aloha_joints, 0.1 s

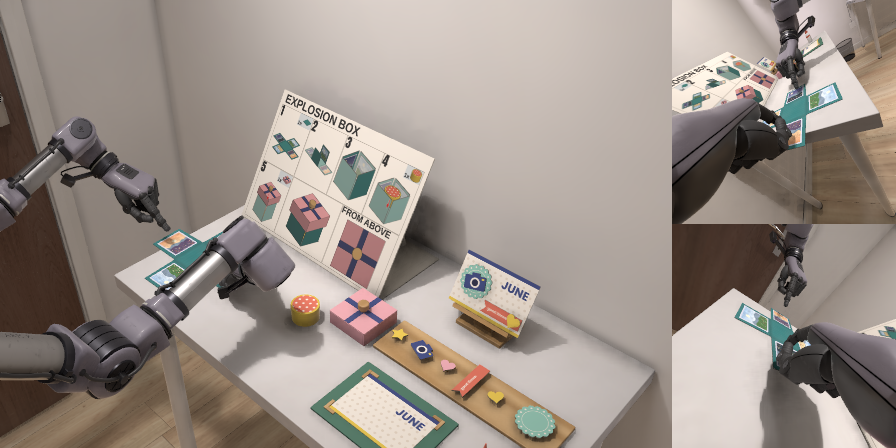R joints 39 -9 64 41 -84 -68, 621 -32 9, 7 25 -97, 25 93 26, 0, tips 33 78 94, 26 110 121, 5 40 64, -11 37 58, -27 36 54. L joints 36 16 73 60 -89 -62, 612 251 35, 8 -22 -97, -40 89 -23, 0, tips 33 -78 95, 26 -106 124, 5 -40 64, -11 -37 59, -27 -36 55. Torso joints 558. Base. Camera -21 -960 974, 57 57 -59, 70 -72 -1
[0.626, 0.272, 1.272, 1.051, -1.555, -1.090, 0.00, 0.033, -0.078, 0.095, 0.026, -0.106, 0.124, 0.005, -0.040, 0.064, -0.011, -0.037, 0.059, -0.027, -0.036, 0.055, 0.675, -0.161, 1.123, 0.720, -1.459, -1.178, 0.00, 0.033, 0.078, 0.094, 0.026, 0.110, 0.121, 0.005, 0.040, 0.064, -0.011, 0.037, 0.058, -0.027, 0.036, 0.054, 0.558, 0.000, 0.000, 0.000]

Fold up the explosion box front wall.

[0.733, 0.253, 1.051, 1.081, -1.598, -1.302, 0.00, 0.033, -0.078, 0.095, 0.026, -0.110, 0.121, 0.005, -0.040, 0.065, -0.011, -0.037, 0.059, -0.027, -0.036, 0.055, 0.674, -0.161, 1.124, 0.721, -1.460, -1.178, 0.00, 0.033, 0.078, 0.095, 0.026, 0.110, 0.121, 0.005, 0.040, 0.064, -0.011, 0.037, 0.059, -0.027, 0.036, 0.055, 0.558, 0.000, 0.000, 0.000]
